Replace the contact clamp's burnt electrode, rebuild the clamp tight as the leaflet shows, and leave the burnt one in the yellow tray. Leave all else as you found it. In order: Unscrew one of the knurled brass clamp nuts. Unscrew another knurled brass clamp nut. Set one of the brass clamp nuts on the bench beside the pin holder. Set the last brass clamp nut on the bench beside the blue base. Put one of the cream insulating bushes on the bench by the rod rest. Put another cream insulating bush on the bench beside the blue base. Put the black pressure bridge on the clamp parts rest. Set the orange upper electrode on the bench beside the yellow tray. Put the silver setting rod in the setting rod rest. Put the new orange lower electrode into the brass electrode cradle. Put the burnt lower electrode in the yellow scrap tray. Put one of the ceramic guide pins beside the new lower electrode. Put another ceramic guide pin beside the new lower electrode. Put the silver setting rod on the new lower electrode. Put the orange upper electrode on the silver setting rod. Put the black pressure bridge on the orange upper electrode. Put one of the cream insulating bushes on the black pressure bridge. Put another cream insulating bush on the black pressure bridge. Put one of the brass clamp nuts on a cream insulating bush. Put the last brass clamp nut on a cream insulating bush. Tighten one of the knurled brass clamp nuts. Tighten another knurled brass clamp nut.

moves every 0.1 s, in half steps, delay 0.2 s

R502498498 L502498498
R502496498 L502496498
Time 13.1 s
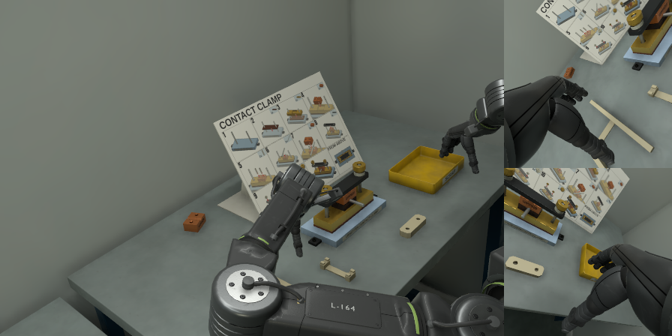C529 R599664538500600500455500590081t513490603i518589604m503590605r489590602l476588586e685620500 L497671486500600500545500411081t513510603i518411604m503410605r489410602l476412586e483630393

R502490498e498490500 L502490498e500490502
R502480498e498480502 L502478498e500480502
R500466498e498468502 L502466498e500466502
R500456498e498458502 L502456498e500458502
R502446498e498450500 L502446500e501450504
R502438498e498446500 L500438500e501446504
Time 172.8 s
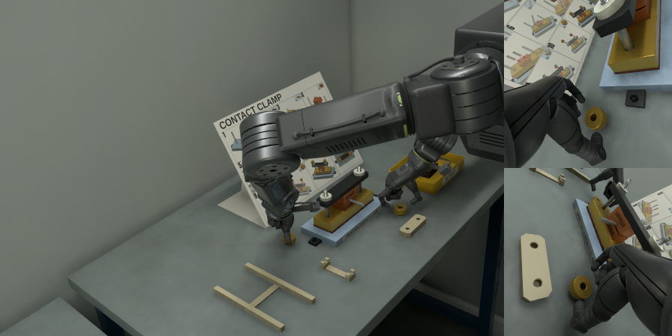C529 R570702554502600500400502497034t512508593i513571593m505537562r492534555l482533550e638613596 L497702532500600498503498400034t513492592i513429593m505463562r492466555l482467550e495602459

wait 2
Re515514494
Re538532486
R502500500e555546478
Re559552472
Re558554466
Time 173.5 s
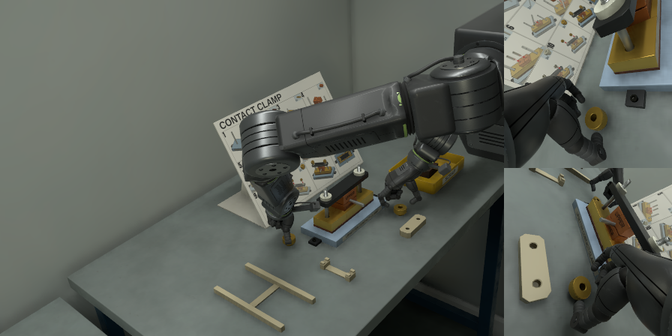C529 R570702554502600500400502497034t512508593i513571593m505537562r492534555l482533550e643618594 L497702532500600498503498400034t513492592i513429593m505463562r492466555l482467550e495602459

Re555554462
Re553554458
Re550554453
Rt500501499i500499499e545552449 Lt500499500i500501499
R504508499t501505498i501495498e534544455 L502508498t500494498i500505498
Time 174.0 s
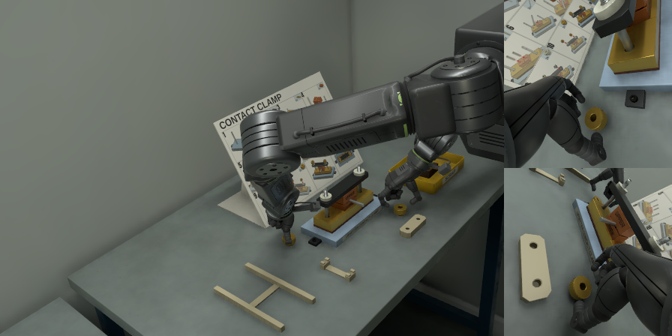C529 R570702554502600500400502497034t512508593i513571593m505537562r492534555l482533550e655629586 L498702532500600498503498400034t513492592i513429593m505463562r492466555l482467550e495602459

R504522499 L502522500
R504526499i500496499 L502526500t500496499i500505500
R502520500t500505499i500495500 L500520500t501495500i501505500
R502510498t500505500 L500510498i501505500
Ri500495500 L502504498i501505500
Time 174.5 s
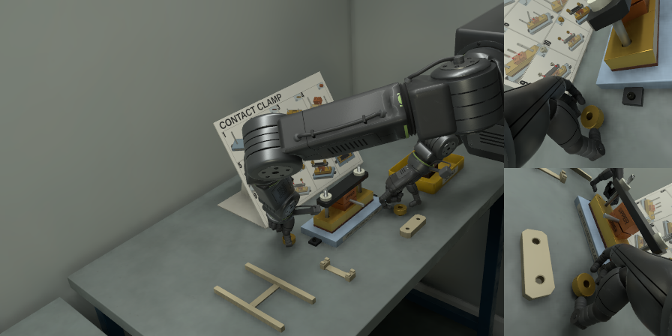C529 R570705554502600500400502497025t513513591i513565591m505537562r492534555l482533550e659636579 L498705532500600498503498400025t513487591i513435592m505463562r492466555l482467550e496605461

Ri500495500 Lt500498500i500505500
Ri500495500 Li500505500
Rt500501500i500501500 Lt500498500i500505500
Rt500499500i500499500 L502498500502500500500i500499500
Rt500502499i500496499m500500499 Lt500498499i500502499
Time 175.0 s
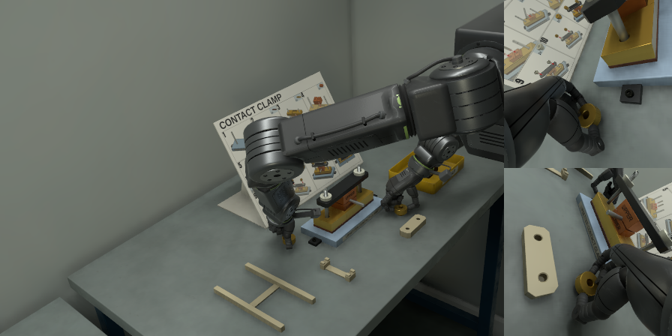C529 R570706554502600500400502497019t513517591i514560592m505537562r492534555l482533550e659636579 L498706532500600498503498400018t514483591i514442592m505463562r492466555l482467550e497606460

Rt500506498i501492497m500500497r500500498l500500498 Lt500494498i501506497m500500498r500500498l501500498
Rt501509497i502490496l501500498 Lt501491497i502510496m500500497
Rm500500497r500500497 Lr500500497
R500482500t501509497i501491497m500500497l501500498 L502482498t501490497i502510496m500500497l501500498
R500458500500498500500t501509498r500500498 L504460497500498500500r500500498
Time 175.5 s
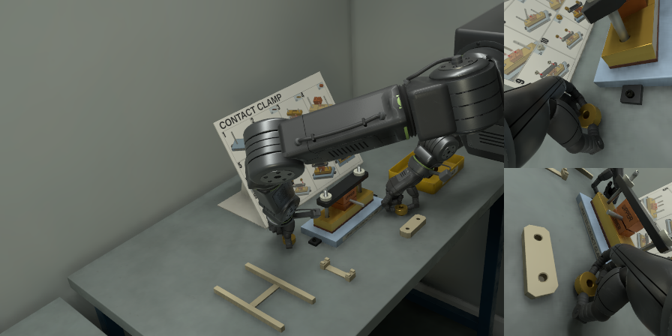C529 R570706554502600500400502497017t513518590i514557591m505537559r492534553l482533548e659636579 L498706532500600498503498400016t514482590i514442591m505463560r492466554l482467548e497606460

R490428503500490500500m500500497r500500498l500500498 L508428501500492502500i501510497m500500497r500500498l500500498
R479404509500480500500i502490496r500500498l500500498 L519404503500482500500r500500498l500500498e485452464
R462390517500468500500 L533390507500468500500e488462457
R449388523500456500500m500500498r500500498l500500498 L548386513500454500500m500500498r500500498l500500498
R436392531500446500500 L565392519500438500500
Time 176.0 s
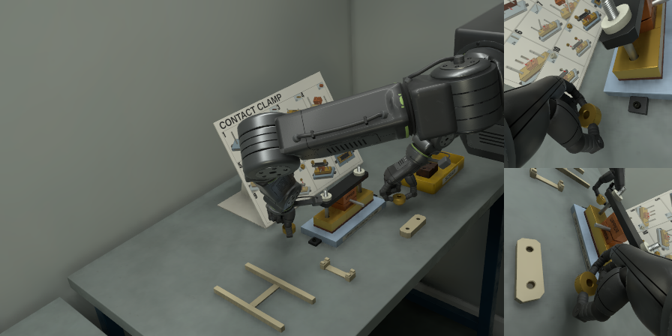C529 R568693555502600501401502490016t514519591i514558591m505537556r492533550l482533545e657629585 L499693533500600498510498400016t514481591i514442592m505463556r492466551l483467546e494599453

R426400535500436498500 L576400524500424500500
R422416537498434500500m500501499r499501499l500501499 L584418524500416500500i502510496m500499498r499499498l500499499e508518553
R426434537498436500500 L584440524500414500500e514518587
R441466528498450502500 L572472520500430500500e517510594
R462496517500468502500 L552502513500452500500e518502582
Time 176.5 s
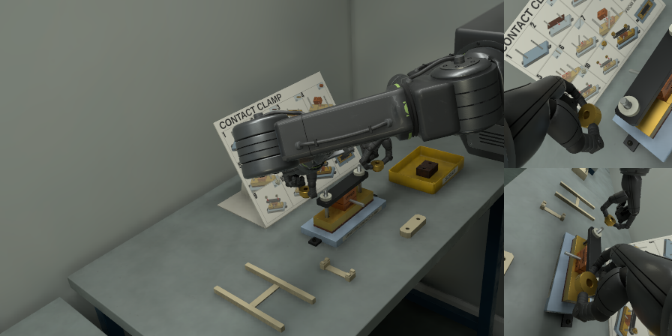C529 R553673562502600501414503449016t514519591i515558591m505537553r492534548l482534544e640617595 L514672537501600498557498418016t514481591i514442592m505462554r492466548l482466544e495601457

R481512507500484500500m500500499r500501499l500501499 L529514506500474502500e512498553
R492510501 L514510500500488502500e508498531
hold
hold
hold
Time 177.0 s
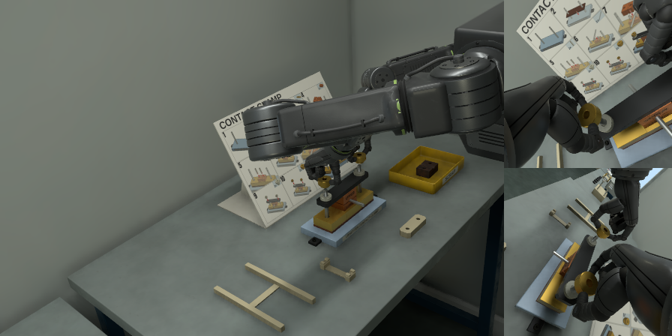C529 R546672566502600501425502434016t514519591i515558591m505538552r491535547l482535543e634616594 L522672540501600499578499438016t514481591i515442592m505462553r491466548l482466543e497601468

R502502498 L502502500
R500504498 L500504500e501494508
R500508498 L502510498e502488514
R502510498 L502512498e499488510
R502512498 L502512498e501496508
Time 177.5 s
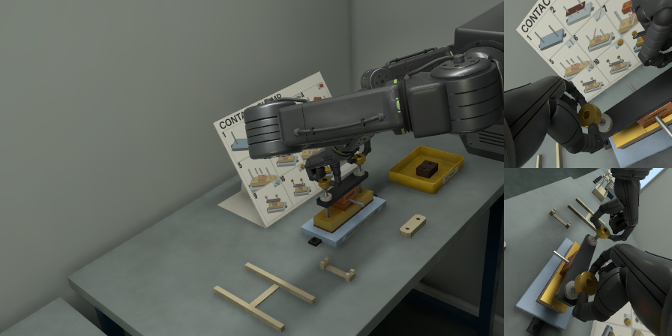C529 R546673566502600501425502434016t514519591i515558591m505538552r492535547l482535543e633617594 L522673540501600499578499438016t514481591i515442592m505462553r491466548l482466543e497600469

R502512498 L500514498e503502508
R502514498 L500514498
R502514498500506502500 L502516498500508500500
R502512498500546500500 L502512498500546498500
R504506499502590500500 L500506500500590500500
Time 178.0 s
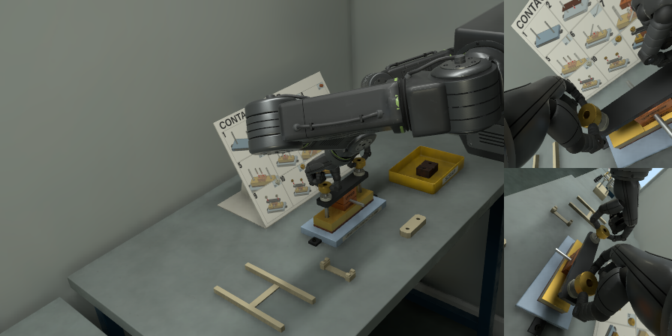C529 R546676566501600501425502434016t514519591i515558591m505538552r492535547l482535543e633618593 L522677540501600499578499437016t514481591i515442592m505462553r491466548l482466543e498600471

R504502497500622500500 L500502500500622500500
R504500497500628502500 L500502500500628500500
R502500500499594504500 L500500500502592500500
R502498500t503508497i501490497r500501500 L500500500502548500500
R502498500501518504500
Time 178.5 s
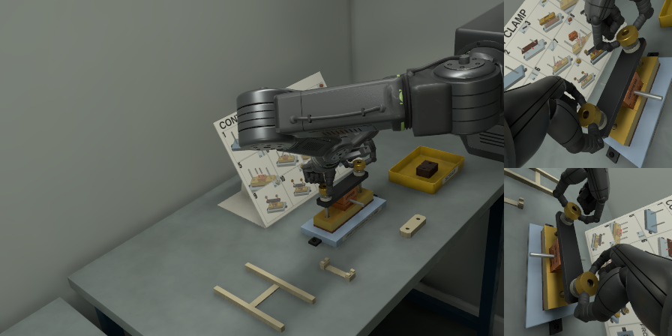C529 R546677566503600500400503503016t512519591i515558591m505538552r492535547l482535543e639625590 L522677540500600498514498401016t514481591i515442592m505462553r491466548l482466543e494591463

hold
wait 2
R502500498t501504498i501495498 Lt500496499i501506498
R502500498500498498500t499500500i500499500 L500502500t499500500i500501500
Rt500499500i500501500 Lt500501500i500499500
Rt500498500i500501500 Lt500502500i500498500
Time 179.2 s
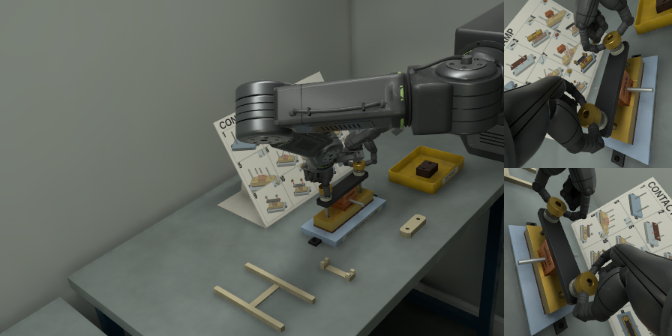C529 R546677566501600500401501511016t513519591i514558592m505538552r492536547l482535543e640626589 L522677540500600498507498400017t515481591i515442592m505462553r491466548l482466543e494590463

R502500498500502500500t500497500i500502500 L502500498500496500500t500503500i500497500
R502500498500506502500t500497500i500502500 L504498497500492500500t499503500
R501500496500508502500t499492500i499509499m500499504r500500501l500499503 L504496497502490500500t499509500i499491500m500501503r500500502l500500501
R503498495500508502500t500488505i499513504m500499505r500498505 L503498495502488500500t498512505i498487505m500500505r500501503l500501504
R506496497500506502500t500486510i499517511m500500505r500499504l501498505 L503496493502488500500t499514510i499483511m500500505
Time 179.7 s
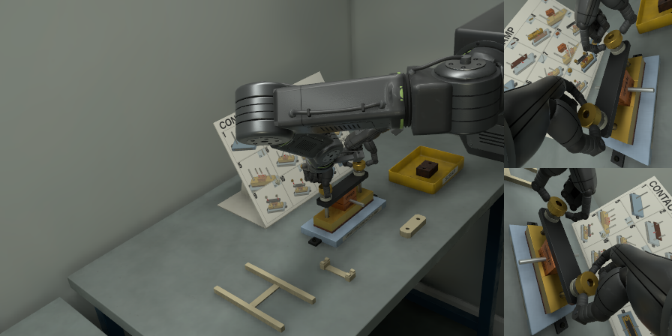C529 R546677566501600499401501513023t513514591i514563592m505537553r492536547l482535543e640627589 L522677540500600498510498401024t514486591i514437592m505462553r491466548l482466544e494591463

R506494497500506500500t500485513i499517513m500500505l500500503 L503494493502488500500t499514512i499483512m500500505r500500505
R508492499502506500500t502487509m500500505r500500502l500500502 L503490492500488500500t502513509m500501504r500500504
R510488497502508500500t500491503i500505502l500500501 L505488489500488500500t500508504m500501504l500500501
R514486496500508502500r500500502l500500501 L504486487500488502500i500498500r500500502l500500501
R517488494500508502500m500500501l500500501 L506488483502488502500l500500501
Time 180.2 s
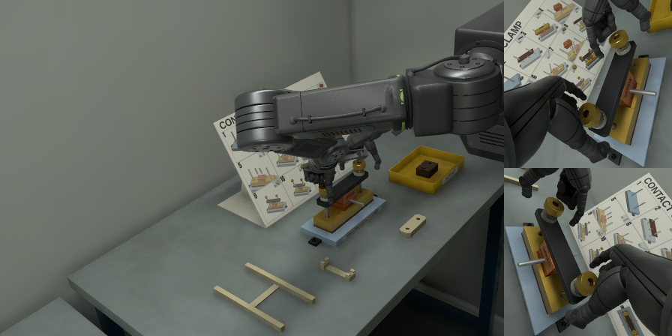C529 R547676565501600500402501517054t514494605i512586605m505537561r492535552l482534548e641627588 L522676539500600499519499402054t514506604i513415605m505463560r491466554l482467547e494593460

R521492493500506502500r500500502l500500501 L507494481502486502500t499500500i500499500l501500501
R523498493500506500500 L513498476502488500500l501500501e498504488
R518502495500504500500 L525502474500492500500l501500501e501510496
Rr500499501l501500501 L537502473l500500501e501512496
R504500497 L538500468e501512492
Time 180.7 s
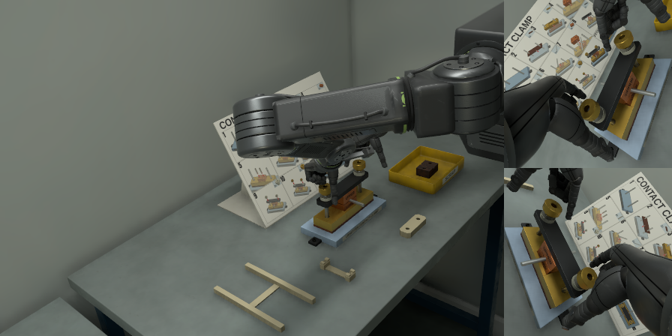C529 R551675564500600500403500523057t513492604i512586605m505537562r492534555l482534549e644628588 L524675535500600500528500404057t513508604i512413605m505464562r492466555l482467549e494594457

R504500499 L529500464
R513498504l500499501 L514500458i500505502
R525498509 L498500454i499507502
R534498511 L480502458i497507502
R540500509i500498501 L463502467i497508502
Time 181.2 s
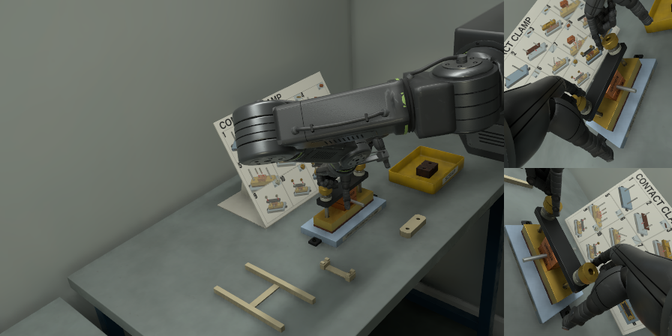C529 R553675565500600500403500523057t513492604i512587604m505537562r492533555l482533550e646627589 L530675529500600500528500404059t513508604i516409603m505464562r492466555l482467550e493596453

R540500496i501495502 L450504487i493507502
R536502483i502491503 L445504508i493503500
R530502468i504489504 L466500531i495499499e499488524
R522500454i506489505 L490498542i498497499e500490544
R504500445i507490504 L516496540i500495499
